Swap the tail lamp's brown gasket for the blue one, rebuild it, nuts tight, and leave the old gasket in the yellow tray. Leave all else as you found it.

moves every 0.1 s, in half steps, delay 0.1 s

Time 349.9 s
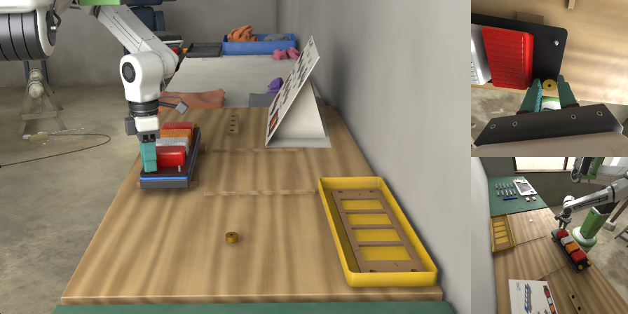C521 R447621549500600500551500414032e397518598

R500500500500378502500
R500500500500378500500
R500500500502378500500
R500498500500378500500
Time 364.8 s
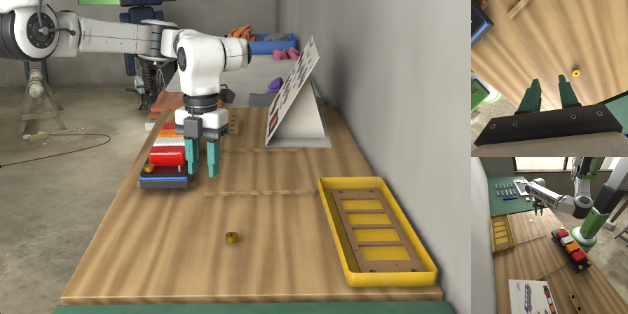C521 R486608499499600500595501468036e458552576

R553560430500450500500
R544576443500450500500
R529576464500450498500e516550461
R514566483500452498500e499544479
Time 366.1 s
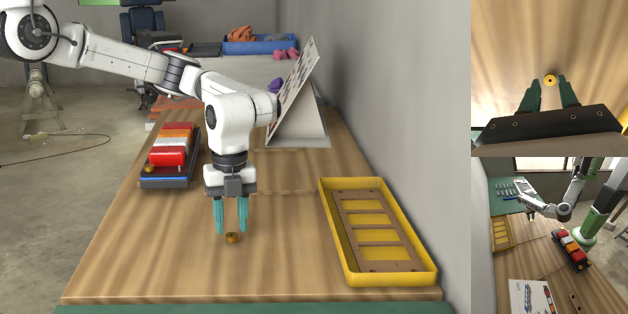C521 R496632486500600500598500518036e465569562

R498520500
hold
hold
R502500500500500500464
hold
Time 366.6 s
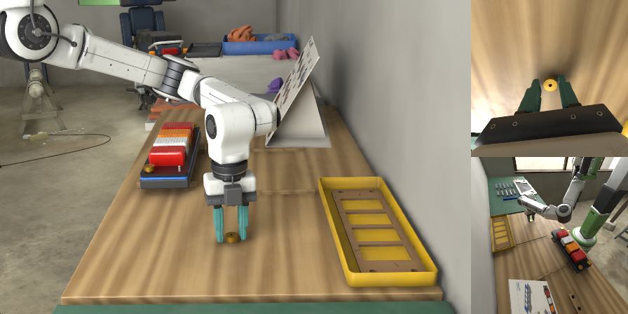C521 R496635486500600500598500518036e465570562

R500500500
hold
hold
hold
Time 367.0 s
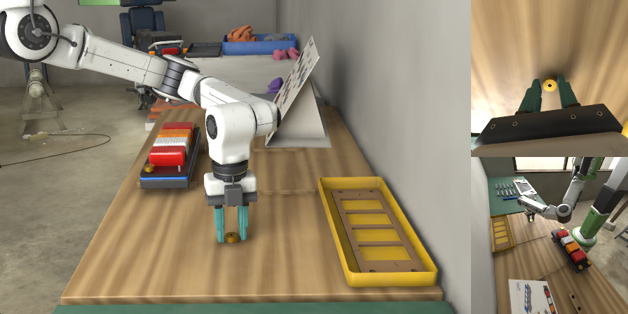C521 R496635486500600500598500518026e465570562

hold
hold
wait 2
R500488500
R500476500
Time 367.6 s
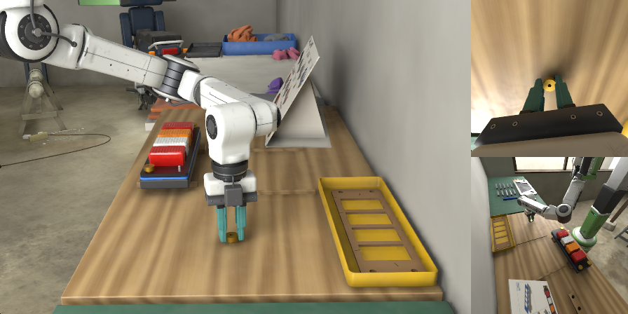C521 R496635486499600500598500518024e465570562

R500464500
R498462500
R498474500
hold
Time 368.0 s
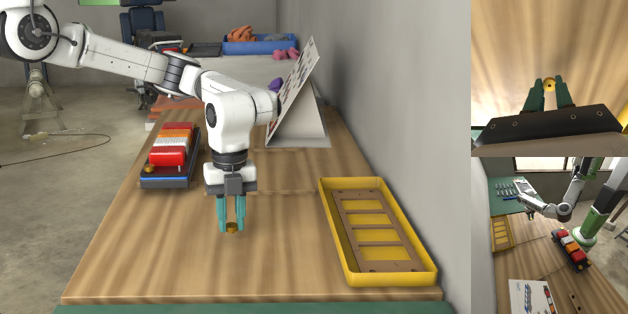C521 R496628486500600500598500518024e466567563

R500498500
hold
hold
R497472503500458500500
R493444511500416500500e491498510
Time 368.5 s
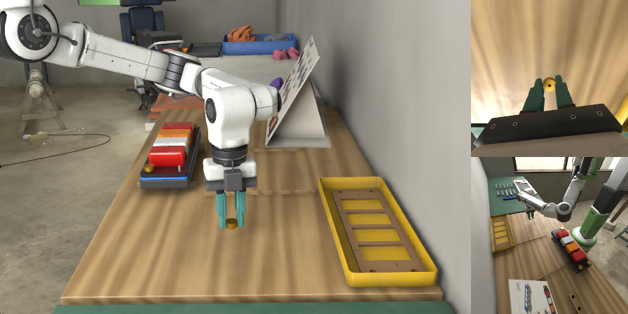C521 R496627486499600500598500521024e465567563

R486422525500400500500e484490523
R479418544500398500500e480460541
R469426562500398500500e467438560
R461442577500398502500e447444570
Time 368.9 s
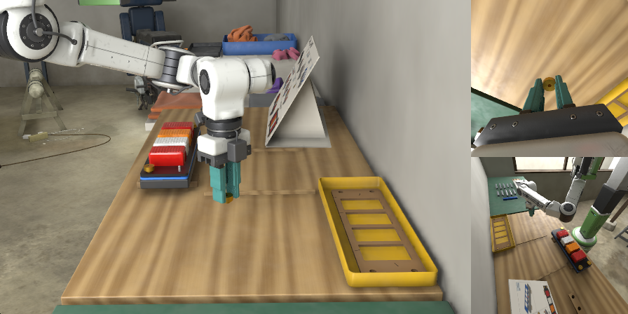C521 R493611493501600500559500581024e461560571

R455466588500398502500e422476570
R453484594500398502500e410474569
R451496595500398502500e398476566
R451498595501398502500
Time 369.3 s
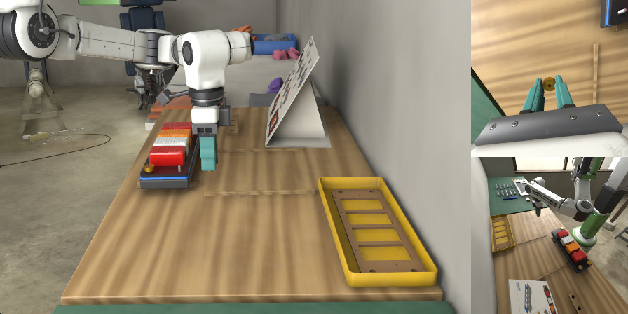C521 R483604512501600500488500599024e442554587

R451500595500398502500
R453500596500398500500
R453502596502398500500e376506530
R454508592501398502500e383480526
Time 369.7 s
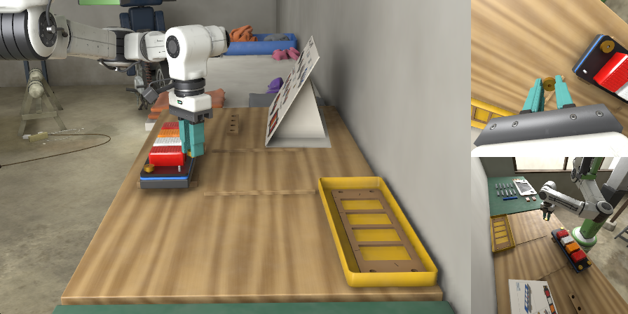C521 R473605532501600500423501564024e416557595

R458520581500398502500e394488514
R469532562500398500500e414518500
R482542535500398500500e447544488
R495544511500406500500e475552484
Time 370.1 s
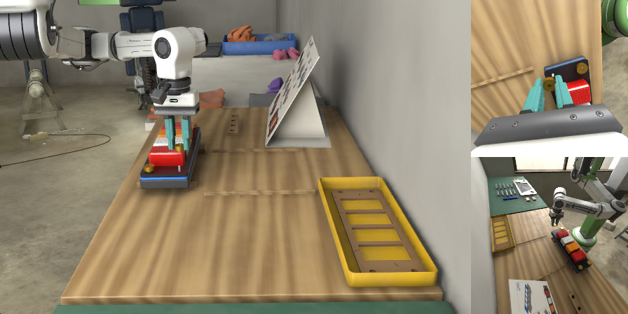C521 R465610548500600500400500495024e397559595

R500530500502440500500
hold
R500500500
hold
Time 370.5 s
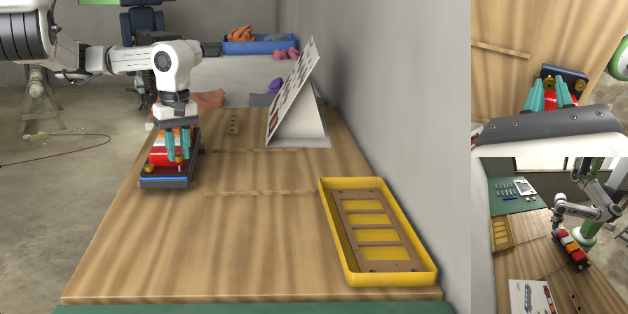C521 R465615548500600501408500460024e397564594

hold
R500504500498494500500
R500510500498490500500
R500514500500492500500
R500512500
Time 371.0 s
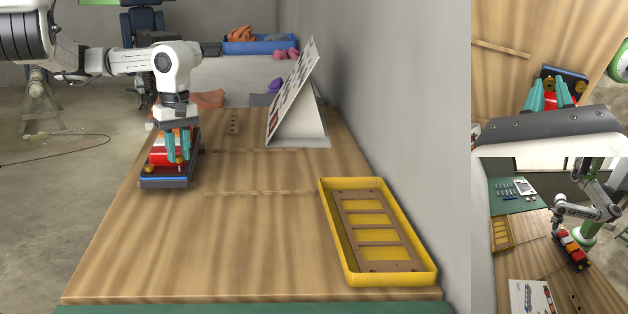C521 R465616548500600500410500456024e396566593

R500512500
R500512500
R500512500
R500510500
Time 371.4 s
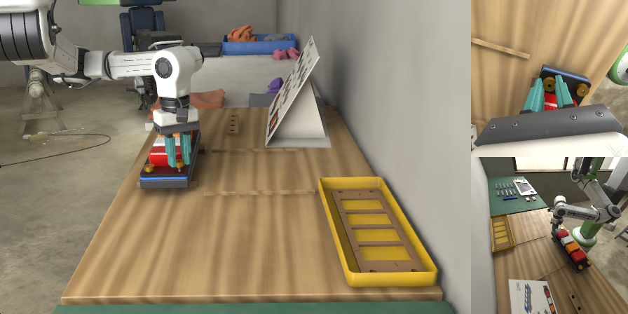C521 R465620548500600500411500455024e396567592

R500506500
hold
hold
R500502500500550500500
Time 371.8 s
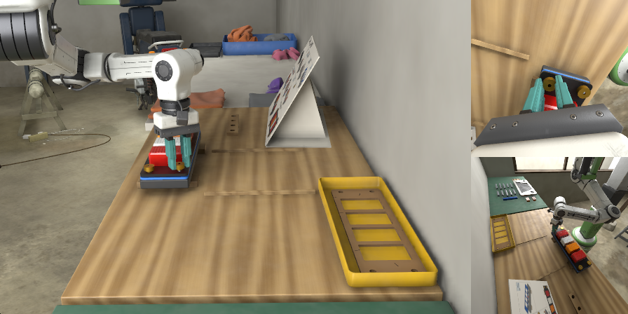C521 R465620548500600500411500455024e395567592

R500502500500598500500e508456516
R500502500500620500500
R500502500500622498500
R500502500500624498500e511448515
